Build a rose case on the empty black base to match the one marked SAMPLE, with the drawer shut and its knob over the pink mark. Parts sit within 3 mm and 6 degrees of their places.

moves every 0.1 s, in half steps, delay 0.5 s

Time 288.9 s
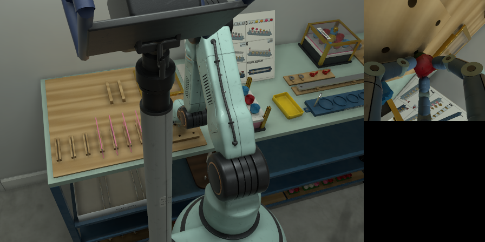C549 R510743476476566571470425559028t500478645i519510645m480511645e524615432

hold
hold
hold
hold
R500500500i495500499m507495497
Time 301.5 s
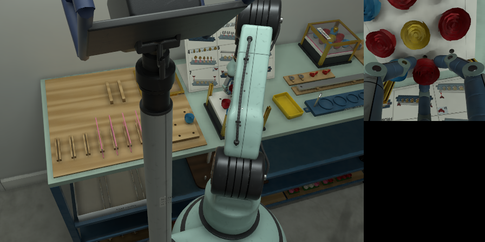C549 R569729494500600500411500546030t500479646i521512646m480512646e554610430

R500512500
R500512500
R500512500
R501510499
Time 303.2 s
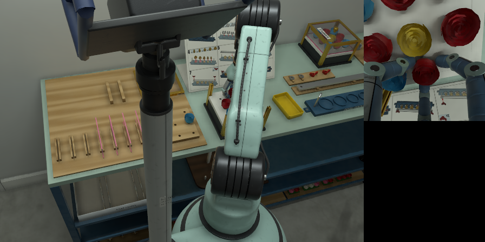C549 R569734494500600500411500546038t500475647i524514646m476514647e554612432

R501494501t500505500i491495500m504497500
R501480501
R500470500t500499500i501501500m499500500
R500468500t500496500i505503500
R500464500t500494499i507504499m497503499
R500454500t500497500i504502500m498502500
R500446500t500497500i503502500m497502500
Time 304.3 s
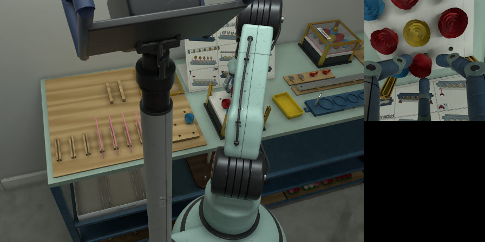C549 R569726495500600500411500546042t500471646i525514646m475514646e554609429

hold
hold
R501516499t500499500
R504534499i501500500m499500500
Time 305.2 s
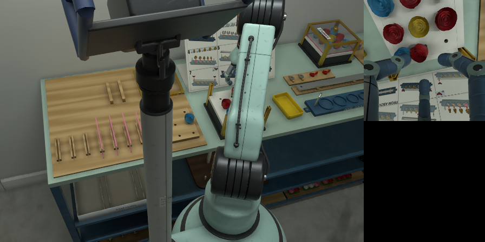C549 R569717495500600500411500546046t500469646i527516647m473516647e553605425

hold
R499502501
R497508500
R497510500
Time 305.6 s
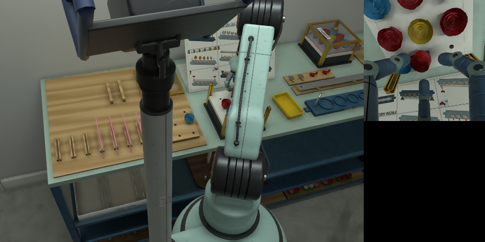C549 R570724495500600500411500546048t500468647i528516647m472516647e554608428

R500512500
R500512500
R499512499
R499512499
R500512500
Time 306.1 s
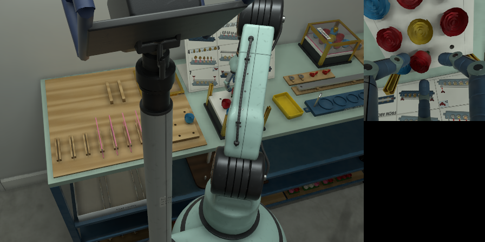C549 R570725495500600500411500546048t500468647i528516647m472516647e554608429

R500510500
R500510500
R499510499
hold
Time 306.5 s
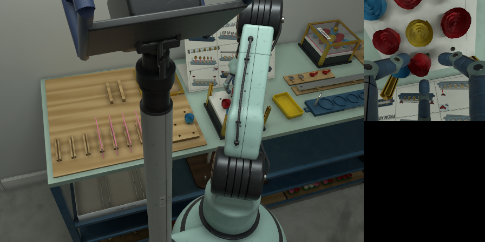C549 R570728495500600500411500546048t500468647i528516647m472516647e554609430

hold
hold
Rt500502499i497499499m503499499
R500500500501502501500t500503499i495497499m505498499
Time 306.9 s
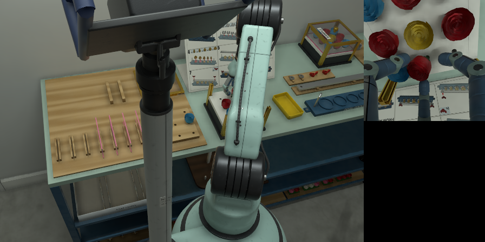C549 R570730494500600500411500546048t500468647i528516647m472516647e554610431

Rt500501500i499500500m501500500
Rt500502500i497498499m503498499
R499500501t500499500i500500501m500500501
Rt500502499i496498499m503498499
Rt500500501i500500501m500499500
Rt500503500i497498499m503498499
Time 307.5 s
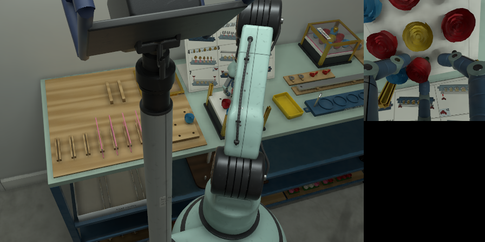C549 R570731494500600500411500546044t500469646i526515646m474515646e554610431

hold
Rt500503499i497498499m503498499
R497502500
hold
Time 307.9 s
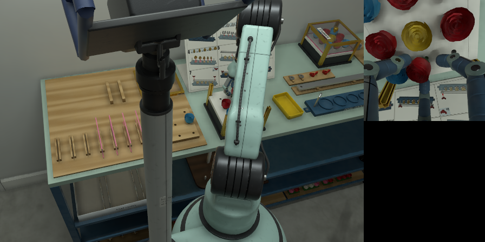C549 R570731494500600501412499547041t500470646i524514646m476514646e554610431

R497502500
R497502500
Rm503497500
R499502501
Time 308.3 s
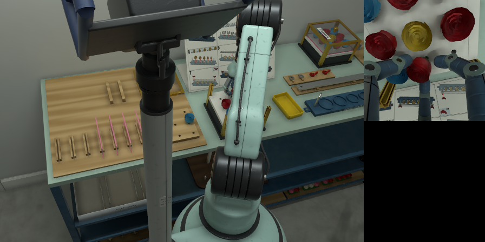C549 R570731494500600501411499547037t500471646i521512645m477514646e554610431

hold
hold
hold
hold
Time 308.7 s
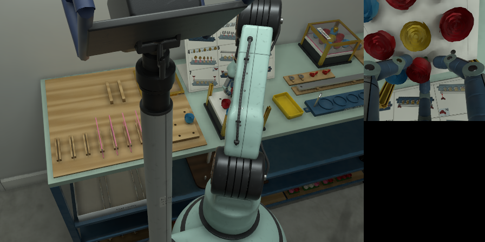C549 R569731494500600501411500547036t500471646i520511645m477514646e554610431

R499502499
hold
R497500500
R496500498497500500500
R496500498
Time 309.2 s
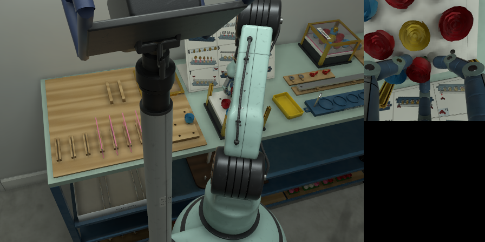C549 R569731495500600501411500547036t500471646i520511645m478514646e554611431

R496500498500500500500
R494498497
R494498497t500503500i499500500m503496498
R496498498
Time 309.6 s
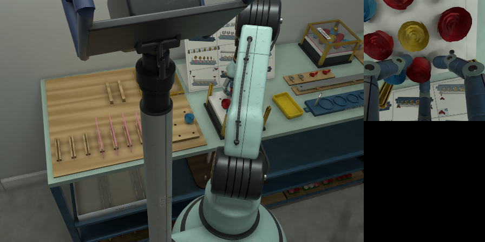C549 R568731494500600500411500547036t500471646i520511645m478514646e554611431

hold
R499500499
R499500499
hold
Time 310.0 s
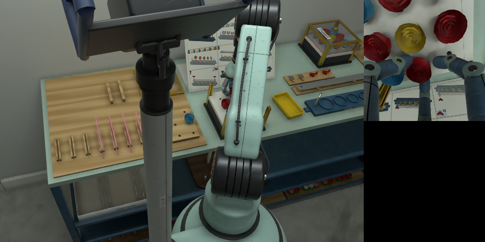C549 R567731494500600500411500546036t500471646i520511645m478513646e553610431

hold
hold
R500504500
R500506500
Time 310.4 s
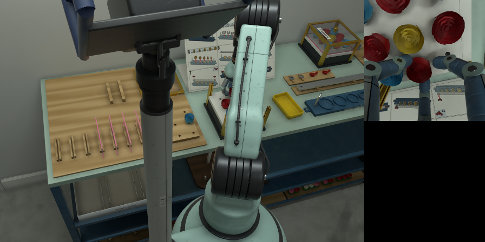C549 R567731493500600500411500546035t500471647i519511645m478513646e553610430

R499506501
R499504501
R500504500
R500506500
R500506500
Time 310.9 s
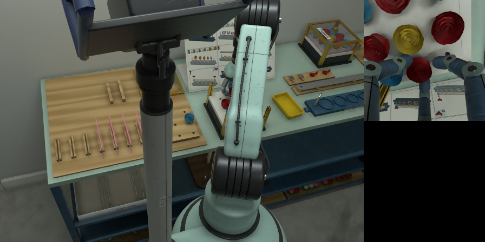C549 R567731493500600500411500546035t500471647i519511645m478513646e553610431

R500506500m501496499
R500500500
hold
hold
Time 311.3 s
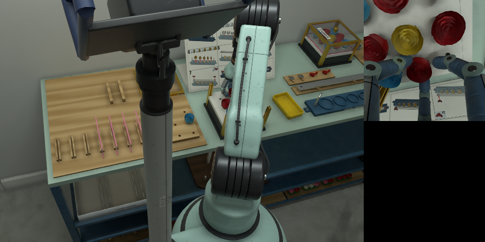C549 R567732494500600500411500546035t500471647i519511645m478513646e553611431

hold
hold
hold
Rm502498499
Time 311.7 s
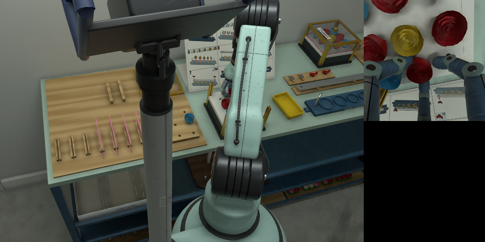C549 R567733494500600500411500546035t500472647i519511645m478512646e553611431

R500500500500498500500t500501500m501499500
Rt500499500i501500500m499500500
Rt500497500i503502500m497501500
Rt500495500i504503500m496502500
hold
Rt500499500i505503501
R501500501i505502501m498502500
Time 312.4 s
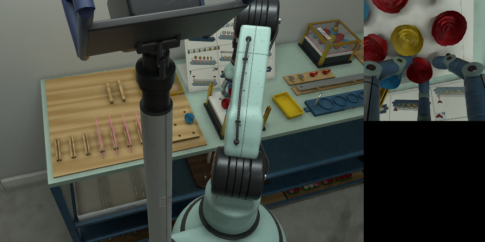C549 R567733494500600500411500546035t500471647i519511645m478512646e553611431

R504500502
R507498502
R507496502m499501501
R507496502
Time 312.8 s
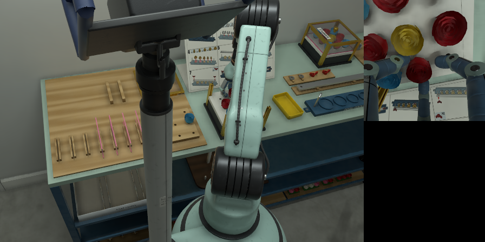C549 R567733494500600500411500546043t500467647i522514645m474514646e553611431

R507496502
R507496502
hold
hold
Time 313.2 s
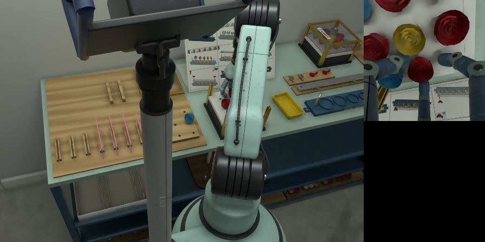C549 R568732494500600500411500546048t500467647i527516646m472516646e554611431

hold
R499492501
R500484500
R499476499
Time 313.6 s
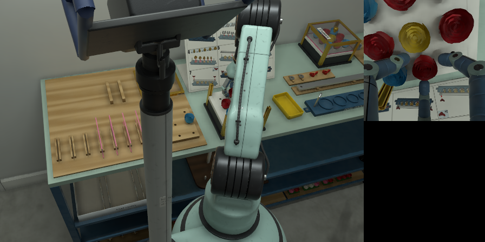C549 R569732494500600500411500546049t500467647i527516646m472516647e554611431

R499470499
R499458499
R500454497
R500470497
R501490499
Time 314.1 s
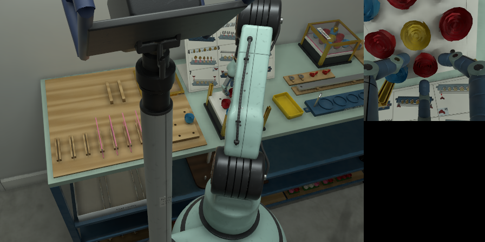C549 R569730494500600500411500546049t500467647i527516646m472516647e554610431

hold
hold
R494490497
R486478494
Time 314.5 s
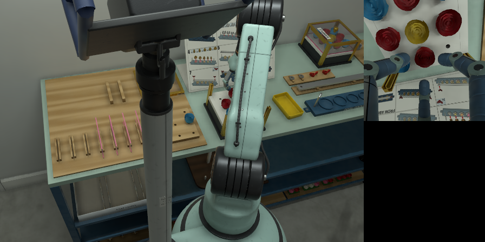C549 R569721494500600500411500546049t500467647i527516646m472516647e553605426

R475474488500496500500
R463476480500488500500m501500500
R450482472500478500500
R439488466500472500500
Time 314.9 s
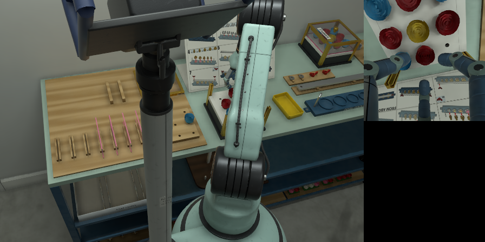C549 R569720494500600500411500546049t500467647i527516646m472516647e553605425

R437494463500470500500
R432498462499470501500t500501500
R430504459499478501500
R430514459500488500500
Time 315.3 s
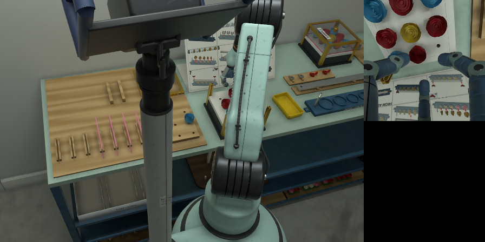C549 R562715490500600500408500540048t500467647i527516646m472516647e549600420

R430530461500494500500
R432544464
R441556468
R446560471
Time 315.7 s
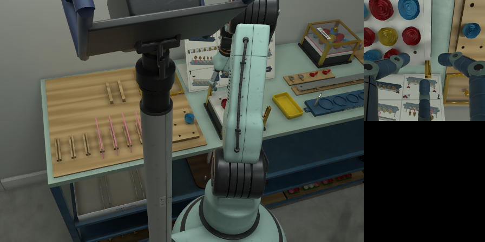C549 R550714483500600500402500521048t500468647i527516646m472516647e545596415

R461564478
R477562486
R489550494
R496534498
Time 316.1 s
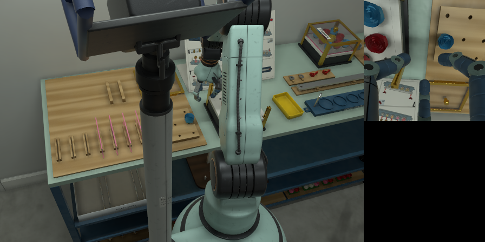C549 R535720474501600500401501515047t500468647i527516646m472516647e539595413

R499516499
hold
R500500500
hold
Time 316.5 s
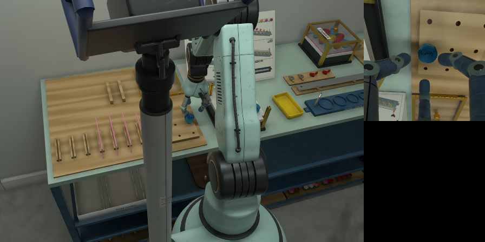C549 R526733469500600500401500515047t500468647i527516646m472516647e534600419

R500502500
R500510500
R501520499
R500524500
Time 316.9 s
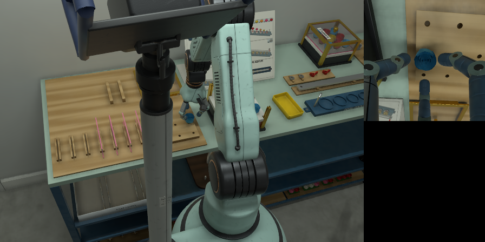C549 R526738469500600500401500515047t500468647i527516646m472516647e533602422

R499526499
R499524499
R501522499
R500514500
R500504500
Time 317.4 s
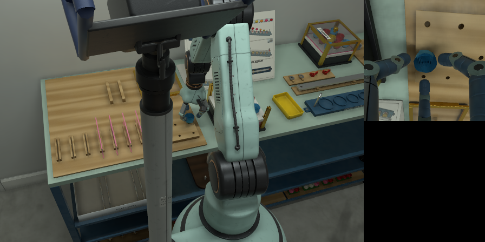C549 R526740469500600500401500515047t500468647i527516646m472516647e533604423

hold
hold
Rt500505500i497498501m505497500
hold
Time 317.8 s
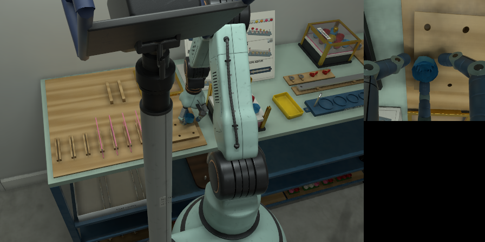C549 R526745468500600500401500515047t500468647i527516646m472516647e532607426

Rt500505500i496498500
Rt500503499i496498499m504498499
Rt500507498i492495497m508495497
Rt500505500i496498500m505497500
Rt500499500i500500501m500499500
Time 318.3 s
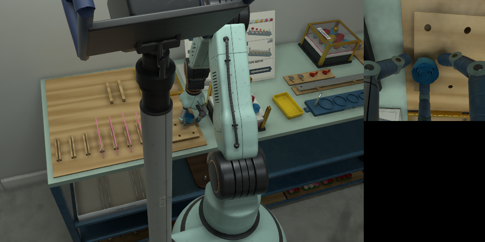C549 R526746468500600500401500515043t500471647i526515647m474515647e532607427

Rt500503499i495497498m505497498
R500500500t500508496i488493494m512493494
Rt500511496i485491493m514492493
Rt500511496i487492494
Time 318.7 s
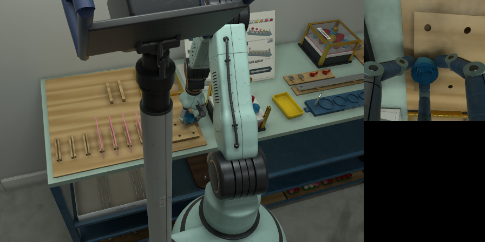C549 R526746468500600500401500515032t500476646i522512646m479512646e532607427

hold
hold
hold
hold
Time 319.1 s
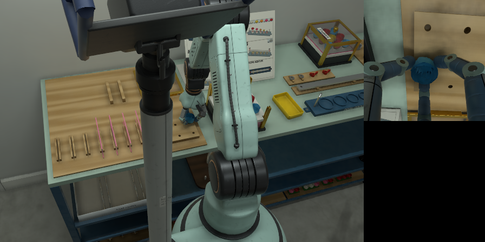C549 R526746468500600500401500515031t500476646i521512646m480511646e532607427

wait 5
R500496500
R500494500
R500492500
R500492500
R500492500
R500490500
R500490500
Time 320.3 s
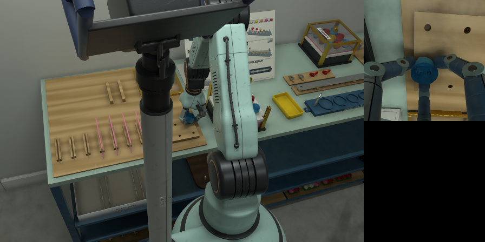C549 R526745469500600500401500515030t500477646i520512646m480511646e533607426

R500490500
R500488500
R500488500
R500492500m514494494
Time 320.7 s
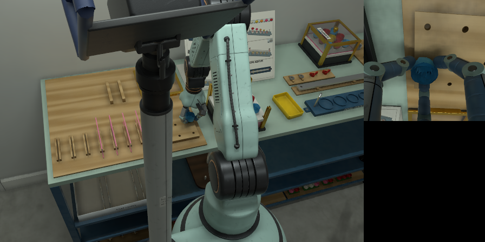C549 R526744468500600500401500515030t500477646i520512646m480511646e533605425

hold
hold
R500500500
R500498500
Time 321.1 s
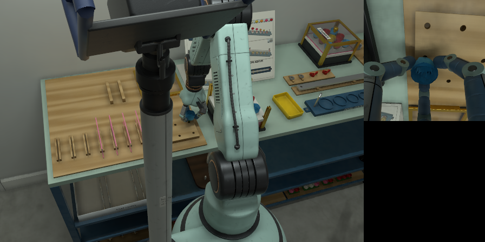C549 R526741468500600500401500515030t500477646i520512646m480511646e533604424

R500490500
R500478500
R504466502
R507454505
R512444510
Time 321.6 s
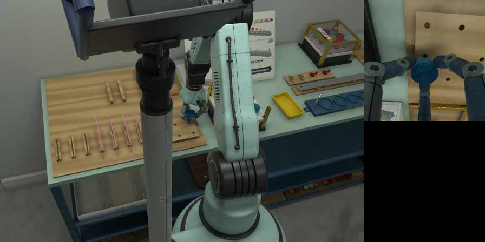C549 R526740468500600500401500515030t500477646i520512646m481512646e533604423

R518438514
R527442518
R534448523
R540454529
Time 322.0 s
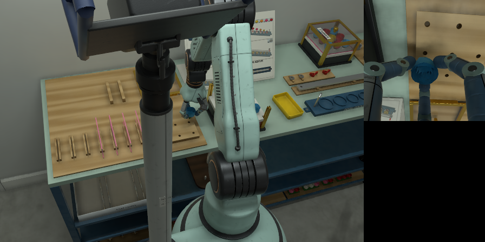C549 R526735469500600500401500515030t500477646i520512646m481512646e534600419

R542462532
R549472533
R555480537
R558486539
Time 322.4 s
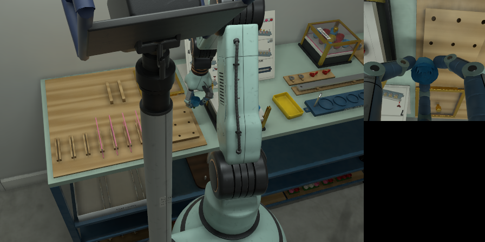C549 R530723471500600500401500515030t500477646i520512646m481512646e537596414

R555494539
R553510538
R549524536
R536536527
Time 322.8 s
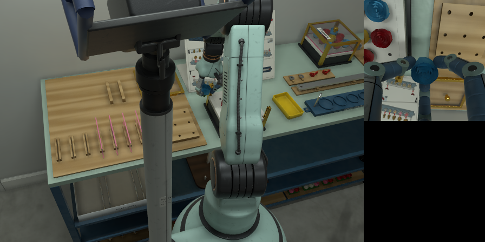C549 R539715478500600500401500515030t500477646i520512646m481512646e541595413

R521540514
R507534505
R501526501
R500514500500500500500
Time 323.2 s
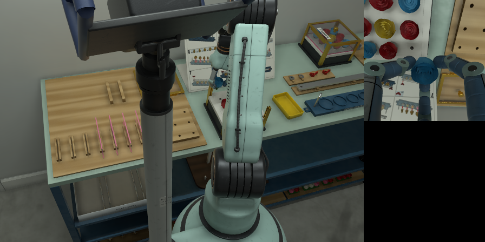C549 R551714487500600500401500515030t500477646i520512646m481512646e545598418

hold
hold
Rt500510495m513493494
R500502500
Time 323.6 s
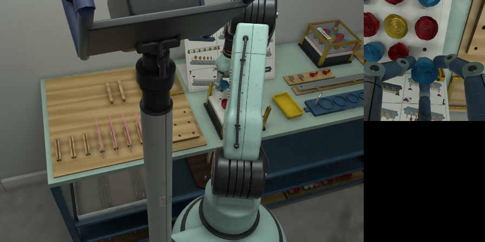C549 R557721491500600500401500515030t500477646i520512646m481512646e548604424

R500512500
R501524499
R501530499
R501528499
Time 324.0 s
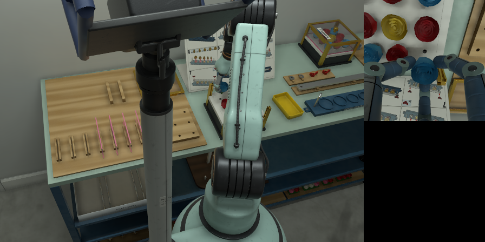C549 R557723491500600500401500515030t500477646i520512646m481512646e548604425

R500516500
hold
hold
R500500500
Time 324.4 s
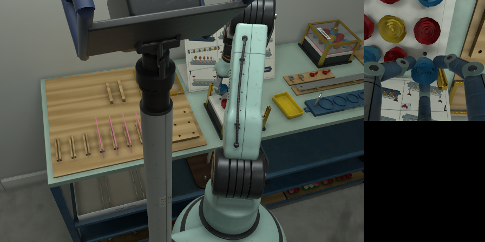C549 R557728491500600500401500515030t500477645i520512646m481512646e548606427

R500504500
R500510500
R500512500
R500510500
R499510499
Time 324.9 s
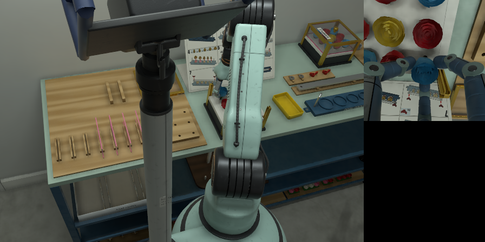C549 R557730491500600500401500515030t500477645i520512646m481512646e548607428

R499510499
R500512500
R500512500
hold
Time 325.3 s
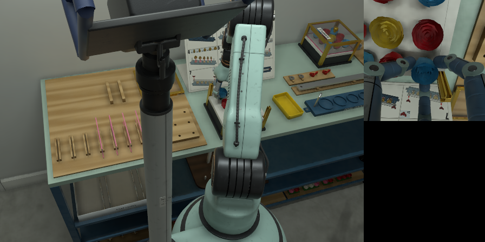C549 R557732491500600500401500515030t500477645i520512646m481512646e548608429

R500502500
R500500500
Rt500510496m512492494
hold
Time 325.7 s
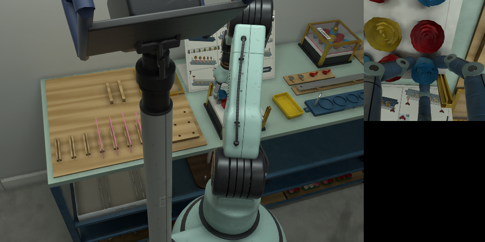C549 R557734491500600500401500515030t500477645i520512646m481512646e548610430

hold
hold
hold
Rt500505498i494496497m507496497
Rt500501500i499500500m501500500
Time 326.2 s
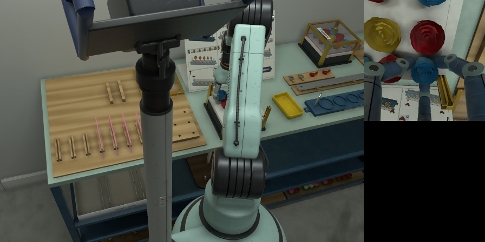C549 R557734491500600500401500515030t500477645i520512646m481512646e548610430

Rt500498500i502501500m498501500
R500500500t500496500i503502500m496502500
R500498500t500499500i501500500m499500500
Rt500498500i502501500m498501500
R500498500t500495500i505503500m495503500
R500498500t500494501
R500498500t500495501i504502501m495503501
R500498500
